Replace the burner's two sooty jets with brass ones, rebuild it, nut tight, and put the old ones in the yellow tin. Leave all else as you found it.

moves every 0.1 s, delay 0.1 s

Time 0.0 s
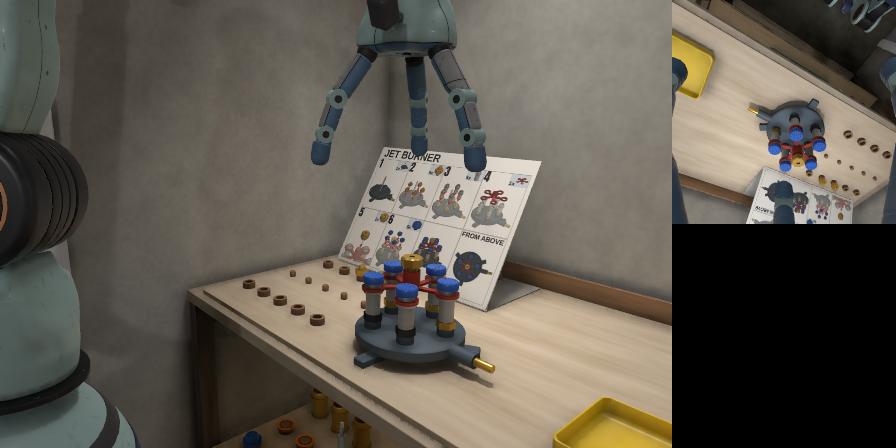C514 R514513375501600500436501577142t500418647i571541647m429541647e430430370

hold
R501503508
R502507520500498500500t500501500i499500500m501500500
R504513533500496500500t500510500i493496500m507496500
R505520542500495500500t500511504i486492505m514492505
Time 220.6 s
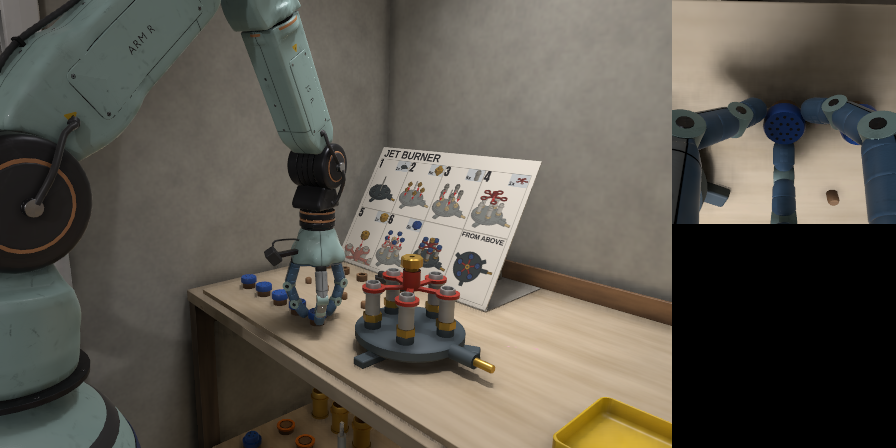C514 R489589456500600500482500598030t500477647i520512647m479512646e463456413

Rt500500499i501500500m504498501
Rt500504498i495497498m503498499
Rt500508497i490494495m508495496
Rt500509497i489494495m509495495
hold
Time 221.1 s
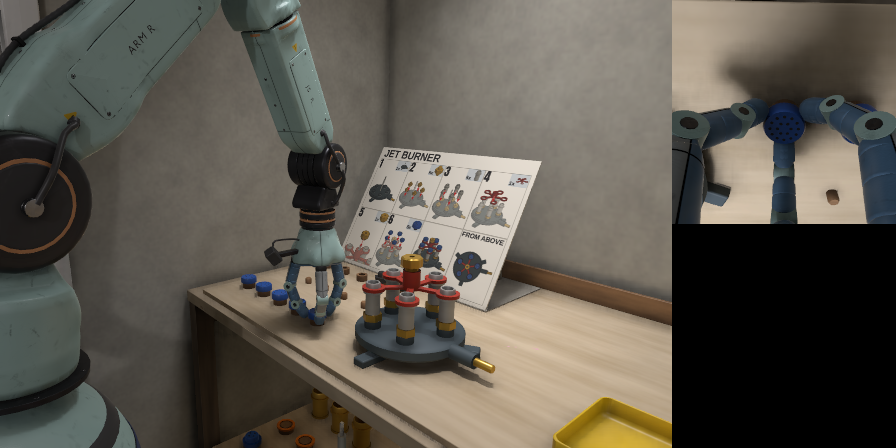C514 R489589456500600500482500598027t500479646i519511647m481511647e463456413

hold
R500491500
R501481500m509494496
R504472498500498500500
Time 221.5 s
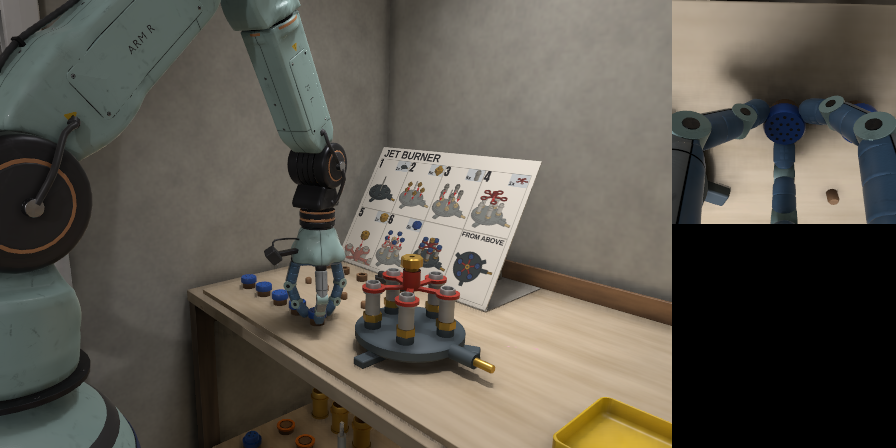C514 R489587456500600500482500598027t500479646i518511646m481511646e461454411

R509467495500496500500i489494495m509494495
R517464490500495500500
R524463486500494500500t500509496i488493494m511494494
R529464483500492500500t500510496i487492494m512493494
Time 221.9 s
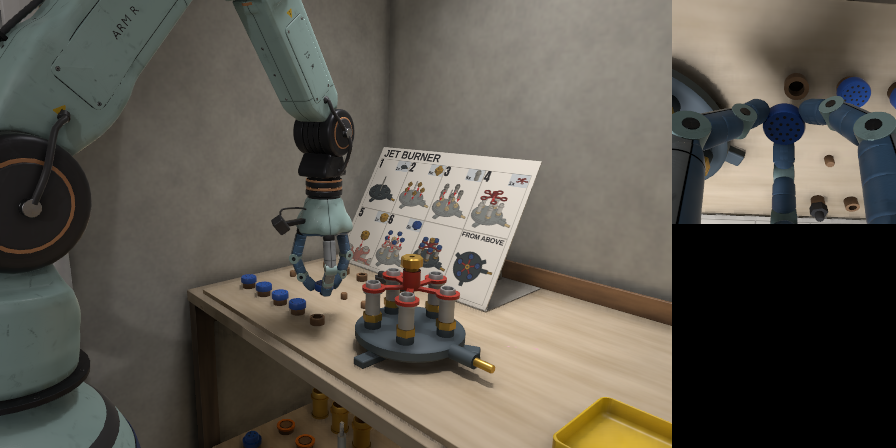C514 R495572452500600500476500597027t500479646i518511646m481511646e458447402

R532467481500492500500t500511495i487492493
R534469480500493500500
R536472479499492500500
R537476478499492500500
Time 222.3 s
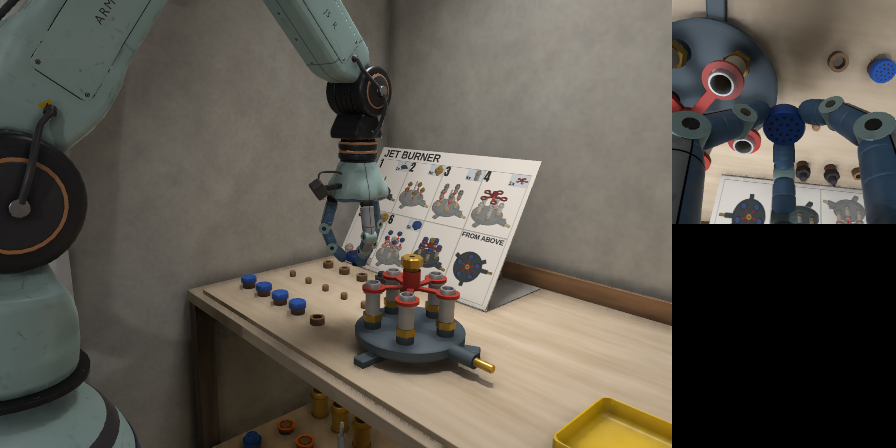C514 R509557444500600501465499594026t500479646i518511646m481511646e459444394

R538479477500493500500
R540485476500493500500
R541492476499492500500
R538507478499492499500
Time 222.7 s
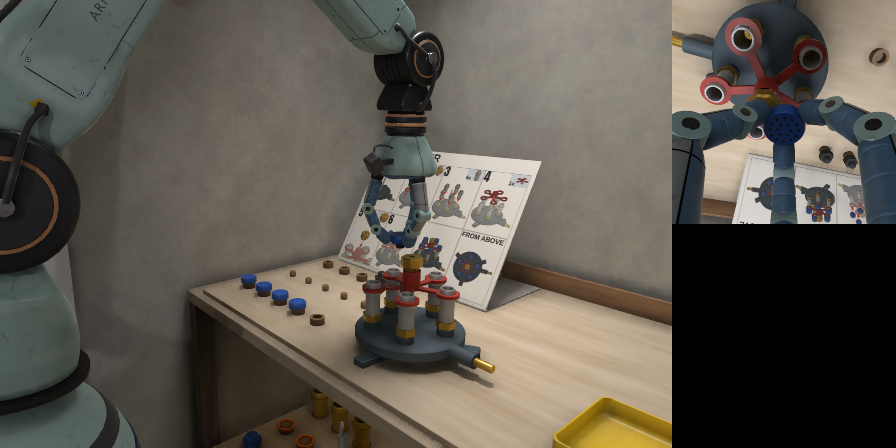C514 R526549434499600500454499589026t500479646i518511646m481511646e465445391

R533520480500493499500
R521527487500495500500
R509526495500497500500
R502517499500498499500
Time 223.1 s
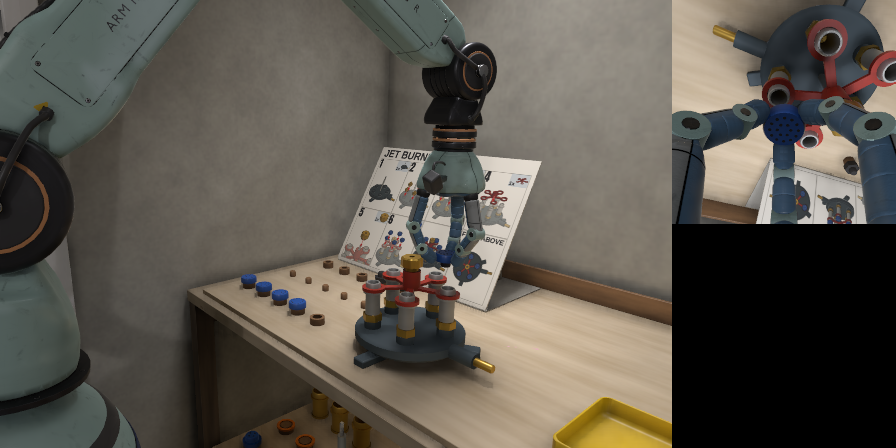C514 R538558427499600500446499584026t500479646i518511646m481511646e474451392

hold
hold
hold
hold
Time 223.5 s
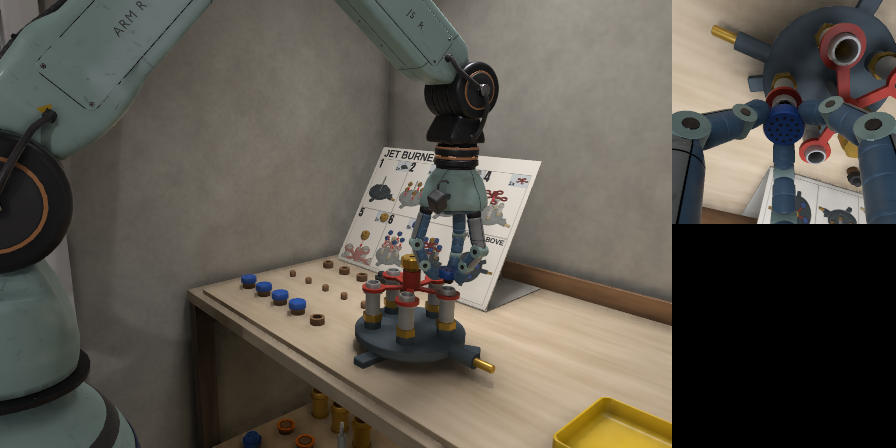C514 R539561427500600500445500583026t500479646i518511646m481511646e474452392

R500501500
R499503500
R500505500
R500505501
R500505500
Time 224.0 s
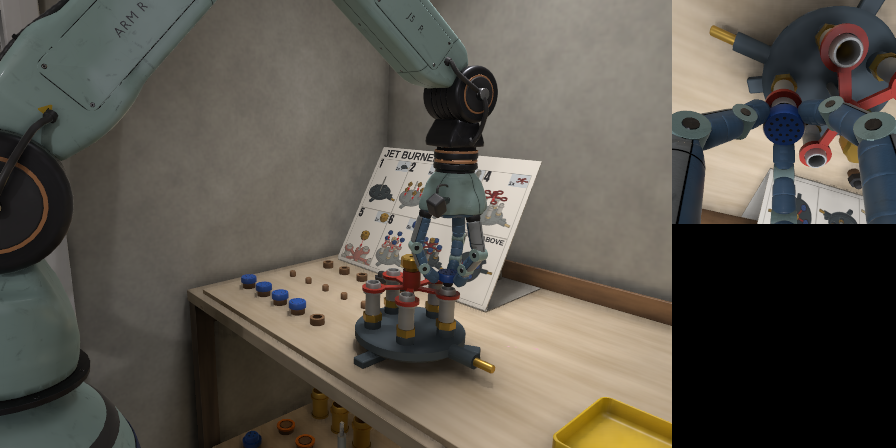C514 R539563427500600500445500583026t500479646i518511646m481511646e475452392

R500505500
R500505500
R500504500t500510496i487492494m513492494
R500504500
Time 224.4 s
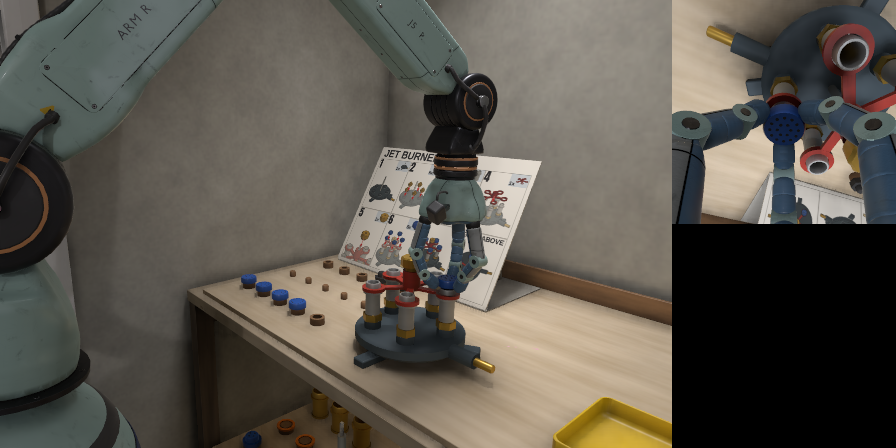C514 R539565427500600500445500583026t500479646i518511646m481511646e476453393

R500504500
R500503500
hold
hold
Rt500505498i494496497m507496497
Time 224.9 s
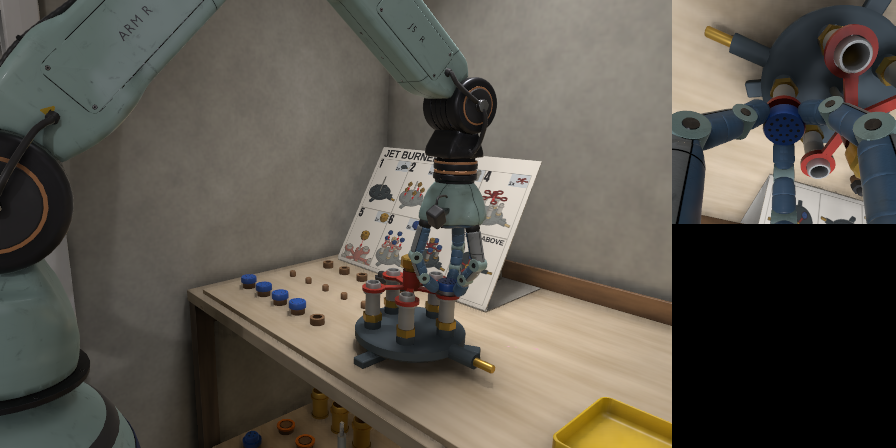C514 R539566427500600500445500583026t500479646i518511646m481511646e476453393

R499500500t500500501i499500500m501500500
Rt500498500i502501500m498501500
R500498500t500496500i503502500m497502500
R500493500t500493499i507504500m494503500
R500487500m495503500
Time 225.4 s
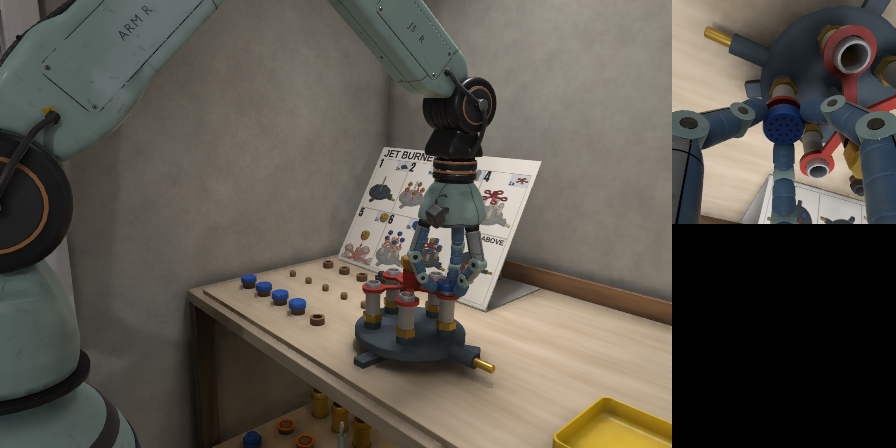C514 R538565427500600500445500583033t500476647i521512646m478513646e475453393

R497478502t500496500i504502500m497502500
R492469506
R483466513
R473469519
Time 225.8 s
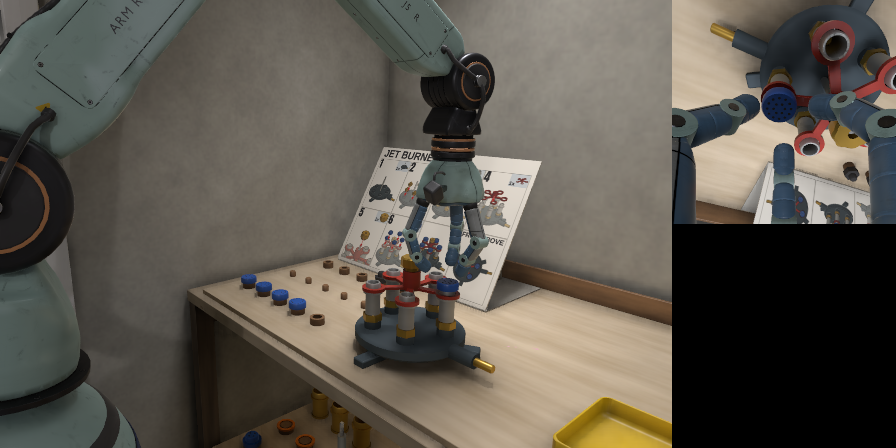C514 R536554428500600500445500583043t500471646i525515646m474515646e469448391

R466484524
R462500526
R462512526
R463518526
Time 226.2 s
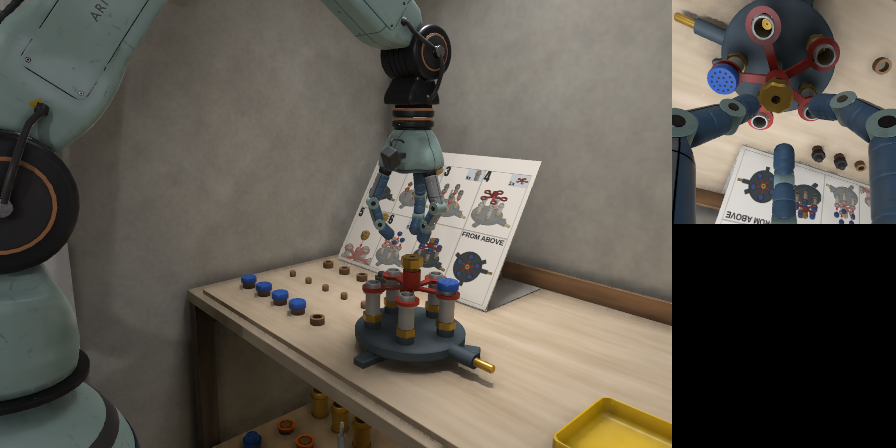C514 R521549439500600500445500583043t500471646i525515646m474515646e461444393

R464524525
R466526524
R467528523500500500500
R467530522
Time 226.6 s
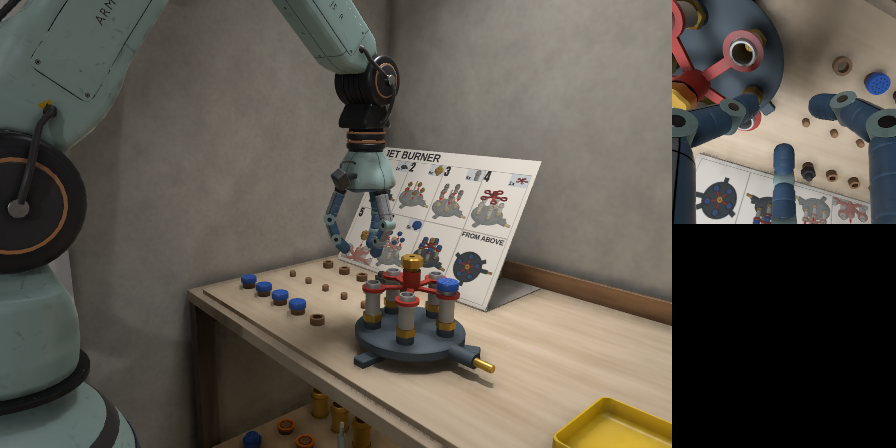C514 R505560450500600500445500583043t500471646i525515646m474515646e458446399

R468531522
R468531522
R468531522
R469530521
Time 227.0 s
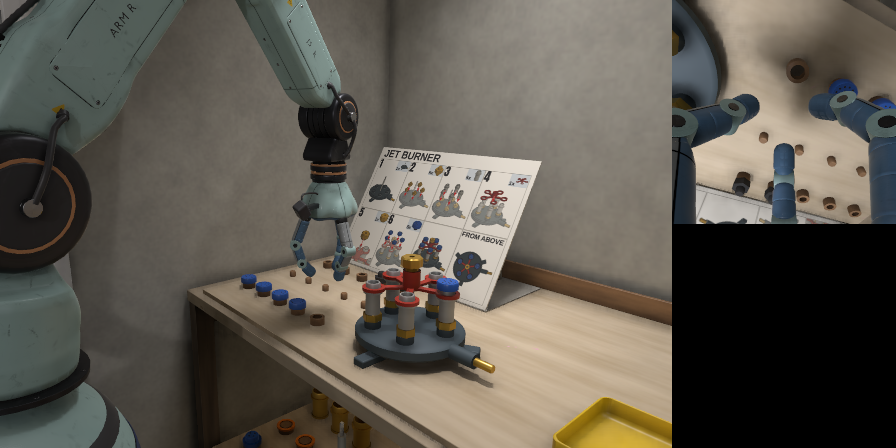C514 R491573459500600500445501584043t500471646i525515646m474515646e458451409

R474524518
R480517514
R489509508
R497503502
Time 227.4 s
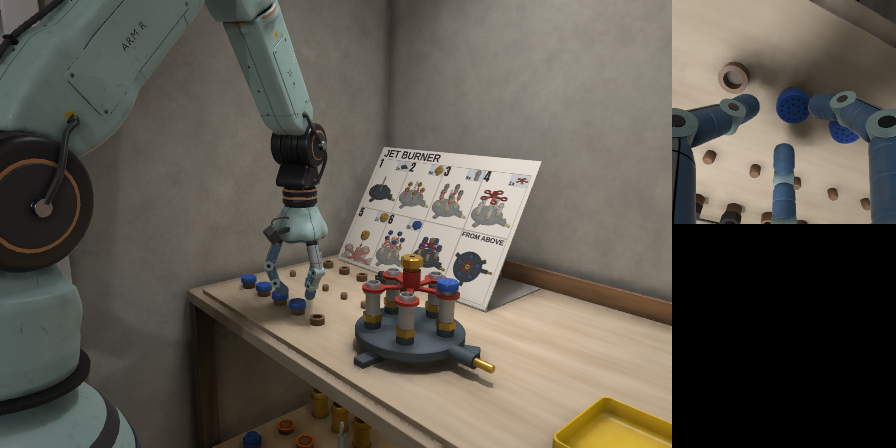C514 R480583467500600500445500583043t500471646i525515646m474515646e456455415

hold
hold
R500506500
R500512500t500503500i497498500m503498500
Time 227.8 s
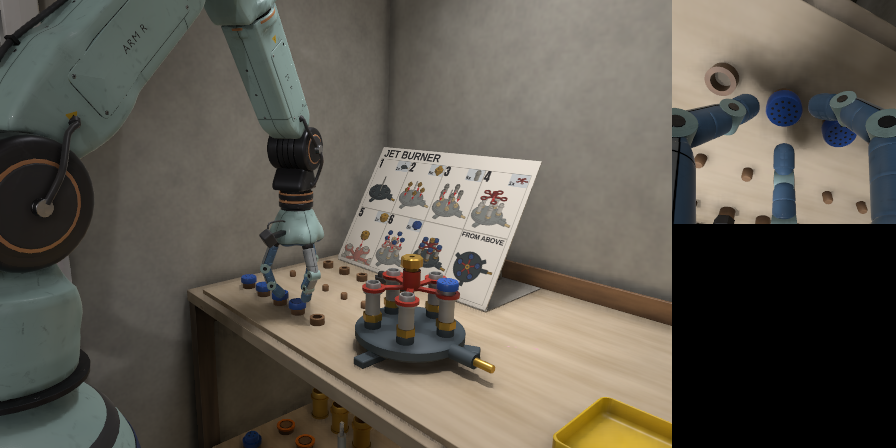C514 R480584467500600500445500583043t500471646i525515646m474515646e457455416

R500514500t500503499i496498499m503498499
R500512500t500502500i498499500m502499500
R500507500t500503499i496498499m503498499
Rt500500501i500500501m501500501
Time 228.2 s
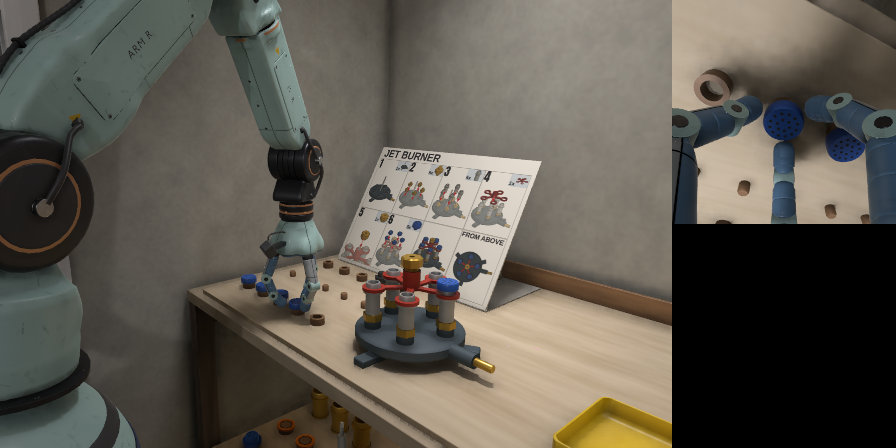C514 R480589467500600500445500583037t500473646i523513646m477514646e458458418

Rt500503499i496497499m504498499
Rt500503501i497498501m502499501
Rt500504500i496498500m503498500
Rt500503501i497498501m502498501
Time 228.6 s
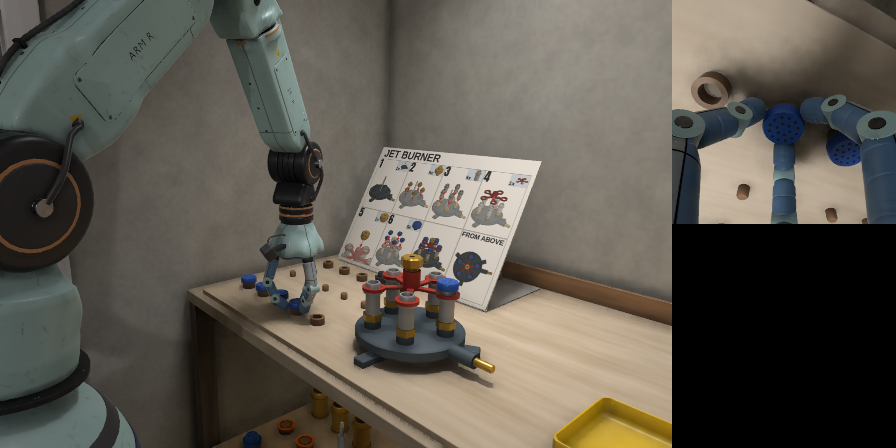C514 R480589467500600500445500583030t500477647i519511647m480512646e458458418

Rt500499500i501500500m504498500
Rt500503499i496498498m503498499
Rt500507497i490495495m508495496
Rt500509497i489494495m508495496
hold
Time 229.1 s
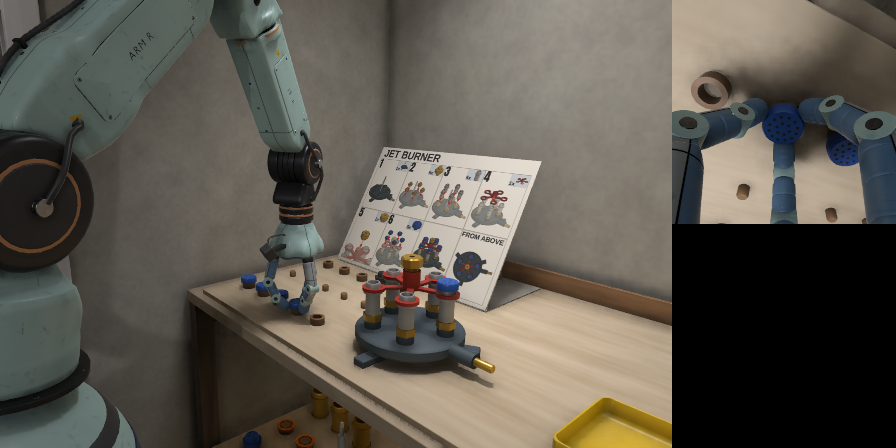C514 R480589467500600500445500583027t500478646i518510646m481511646e458458418

Rt500507497
hold
Rm508495496
R500498500
R500491500
R501482499
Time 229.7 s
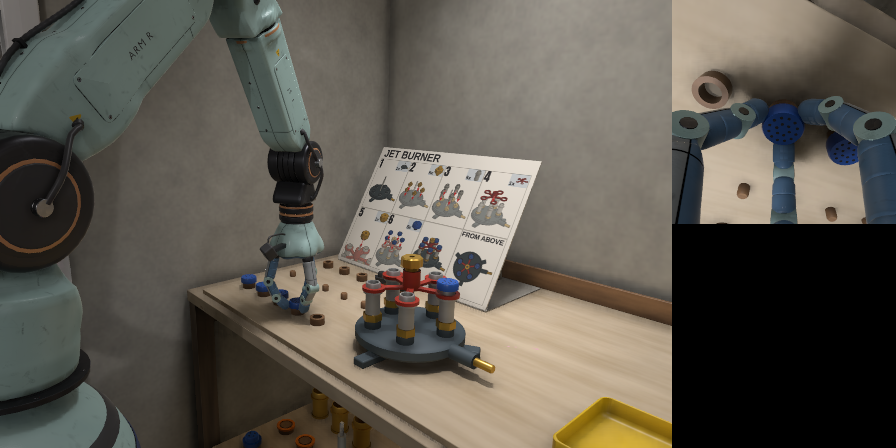C514 R480588467500600500445500583027t500478646i518510646m481511646e458457418

R506475493500502500500
R513471486500504500500t500508497i491494496m509495496
R520469478500506500500t500509497i490493495m511495495
R524468473499508500500t500510496i488492494m512494494
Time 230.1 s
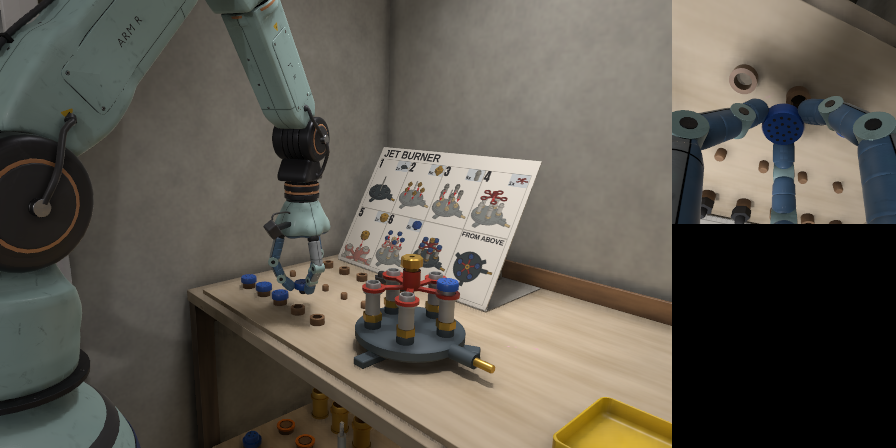C514 R485575461500600501450500586027t500478646i518510646m481511646e456450408

R526469472499508500500i487492494m513493494
R527469471500508500500m512493494
R528471469500509500500
R529473468499509500500
